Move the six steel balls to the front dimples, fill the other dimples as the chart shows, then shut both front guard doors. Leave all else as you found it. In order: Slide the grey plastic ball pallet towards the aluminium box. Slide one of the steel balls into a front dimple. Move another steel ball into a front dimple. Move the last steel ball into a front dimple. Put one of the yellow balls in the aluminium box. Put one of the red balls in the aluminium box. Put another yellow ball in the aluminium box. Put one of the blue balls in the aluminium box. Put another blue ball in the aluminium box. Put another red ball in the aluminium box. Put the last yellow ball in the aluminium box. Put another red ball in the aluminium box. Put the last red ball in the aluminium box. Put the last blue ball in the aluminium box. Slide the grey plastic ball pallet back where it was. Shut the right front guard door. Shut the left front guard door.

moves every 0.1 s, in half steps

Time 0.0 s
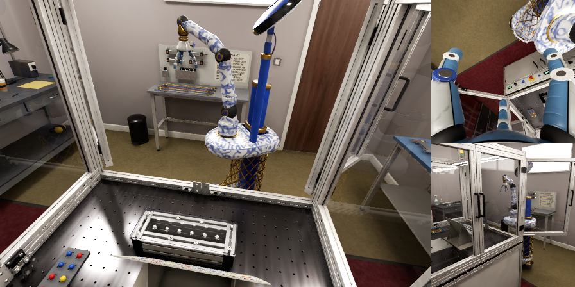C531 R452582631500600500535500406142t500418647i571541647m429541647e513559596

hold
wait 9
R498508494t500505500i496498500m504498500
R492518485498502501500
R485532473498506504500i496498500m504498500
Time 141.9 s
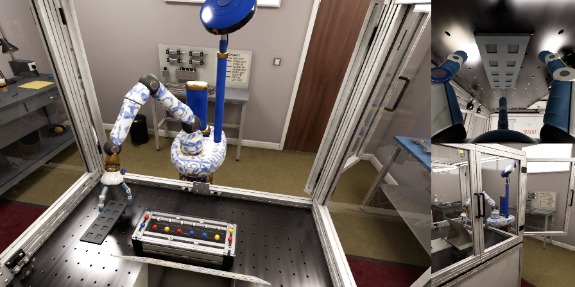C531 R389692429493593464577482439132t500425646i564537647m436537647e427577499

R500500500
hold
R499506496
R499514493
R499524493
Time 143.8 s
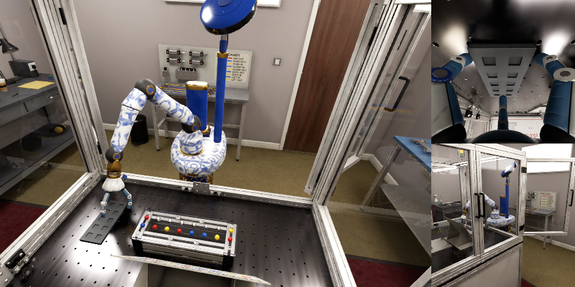C531 R389701429493593463577482438113t500436647i556533646m444532647e423582496

R501502504t500506500i490493500m510494500
Rt500495500i498498500m502499500
R501502502t500500501i493495501m506496501
Rt500506502i487492501m512493501
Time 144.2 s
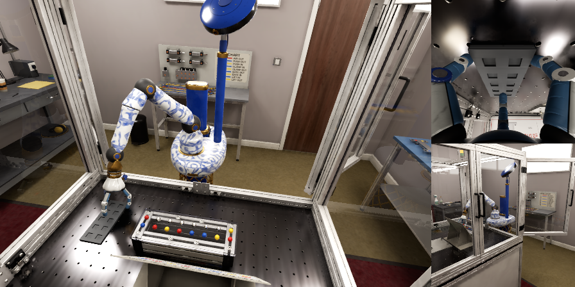C531 R389701429493593463577482439104t500436647i551530647m451528647e422582496

Rt500510501i483490500m515491500
R499502496t500513500i480487497m517490497
R496502490t500520499i480485497m514492497
R496500480t500521499i482483497m510494497
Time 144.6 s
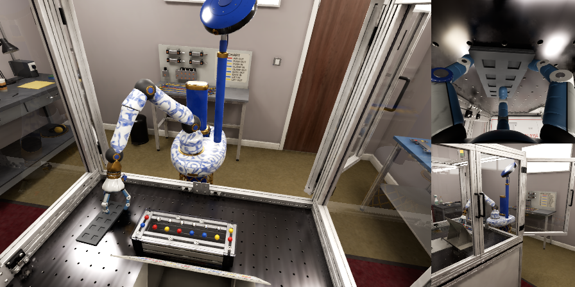C531 R388701428493593464577482438084t500438647i543532646m470517645e423582496

R492498470t500518499i487481498m503498499
R489498457t500513500i492481499m496503501
R486498448t500510500i495483499m491505502
R484498437500498500500t500508500i497486499m490506501e504528456
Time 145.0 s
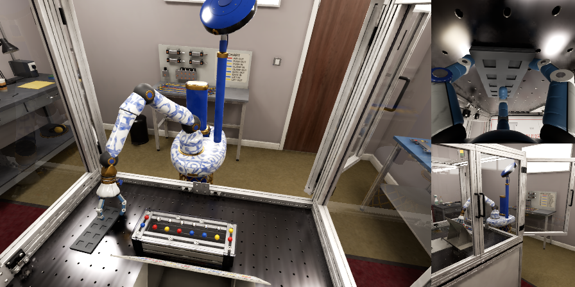C531 R386701418493593464577481438088t500438646i547531647m466519646e422586490

R484498427t500507500i496489500m492505501
R480498416t500506501i495491500m494504501
R477498413498500501500i495492500m495503500
R477498413494500502500t500506500i494493500
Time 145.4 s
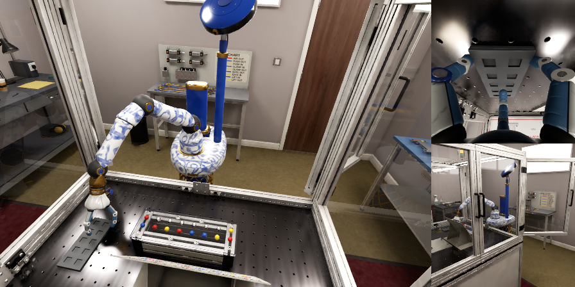C531 R381701401494593464577481439096t500438647i549530647m459524647e423595480

R477498413489500502500t500510500i490489499m502499499
R479496418483500502500t500514500i485486499m508495499
R480494422477498504500t500519500i479482497m514492498
R482494431477498504500t500516500i482484498m509495499
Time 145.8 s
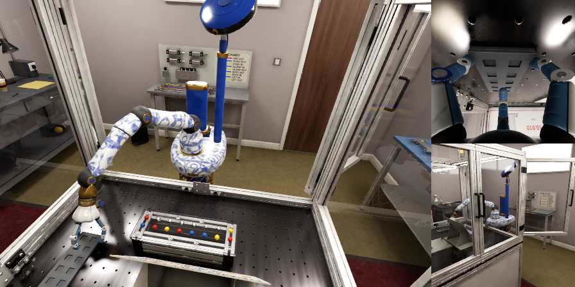C531 R377700383492588453578476443087t500439646i546531647m468519645e421606473

R483494438478500506500t500512501i488485499m500500501
R485496447481500503500t500509500i493486499m494504501
R487494455483500502500t500508500i495488499m492505501
R488494465486500502500t500507501i496490500m493504501
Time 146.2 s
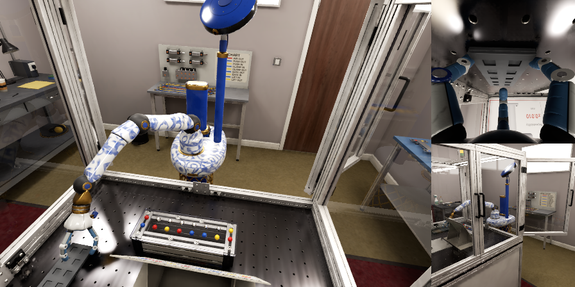C531 R374700372491581443579471446092t500438646i549530646m463522646e418614471

R492496475489500502500t500506501i495492500m494503501
R495498483491500502500i494493500m495502500
R496498490t500507500i492492500m499500500
R499498496497500500500t500511500i487488499m505497499
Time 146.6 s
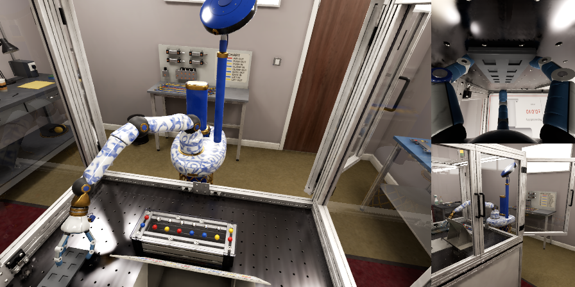C531 R373699368490579439579469447096t500438646i549530646m459524647e418617470

Rt500516500i482485498m511494498
R500500500t500518500i479483498m513493498
Rt500515500i483484498m506497499
Rt500509500i489490499m499500500
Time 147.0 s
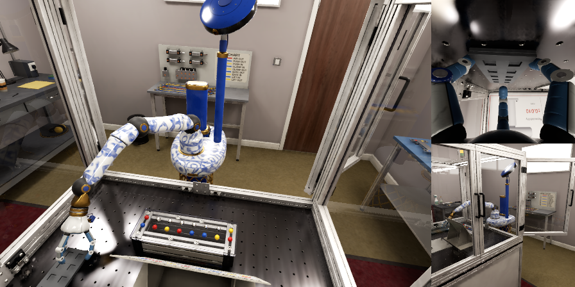C531 R373699368490578439579469448085t500439646i546532646m470518645e417617470

R500496500t500503500i498495500
R500494497t500499500i502499500m496502501
R499494496t500499500i502500500m497502502
R499496496t500498500i502500500m497502501
